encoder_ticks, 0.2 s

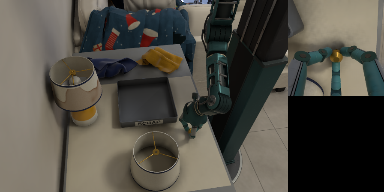R joints -71 -9 79 -33 -94 -53, 194 152 23, 0 0 -100, -62 78 0, 20, tips 0 -18 152, 16 9 153, -16 9 152. Torso joints 844. Base. Camera 544 673 921, -18 -64 -75, -96 27 0
1239,1951,2944,1676,981,1449,20,0,-18,152,16,9,153,-16,9,152,844,0,0,2048

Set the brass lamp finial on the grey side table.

1240,1951,2944,1676,982,1449,5,0,-11,150,8,3,149,-8,4,148,844,0,0,2048
